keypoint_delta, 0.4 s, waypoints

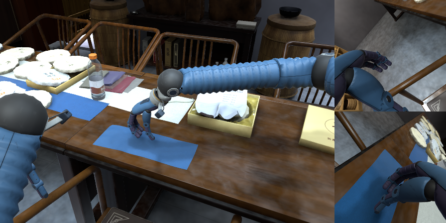R -76 608 768, 4 100 -2, -93 5 36, 36, tips 15 16 145, 23 67 142, 6 67 142, -11 68 138. L -326 471 419, 0 100 0, 92 0 -39, 116, tips 15 27 139, 23 -111 142, 6 -111 142, -11 -111 137. Camera 652, 0 55 83, 100 0 0

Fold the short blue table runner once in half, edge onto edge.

R500528501504501499496501502t500499500i500500500m500500500r500501500 L500500500501500501501500501
